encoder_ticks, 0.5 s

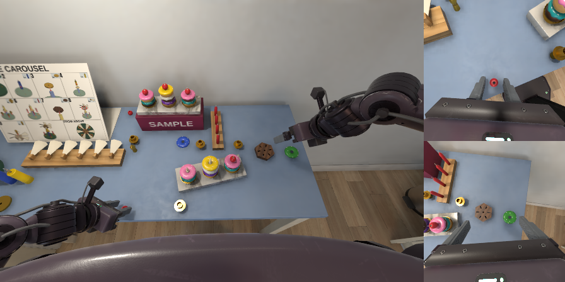R joints 112 79 -120 127 -59 -15 -59, 457 -282 154, 41 10 -91, 22 -97 0, 110. L joints -53 36 30 138 -62 -34 -126, 281 281 37, 37 -20 -91, -46 -89 0, 39. Torso joints 758. Base. Head -2 56. Camera 124 -3 637, 56 -2 -83, -4 -100 0
3323,2944,685,3488,1373,1879,1374,110,1446,2453,2385,3620,1341,1660,613,39,758,0,0,2048,2024,2686

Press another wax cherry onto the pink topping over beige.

3323,2944,685,3488,1373,1879,1374,110,1446,2434,2350,3588,1391,1651,547,39,758,0,0,2048,2024,2686
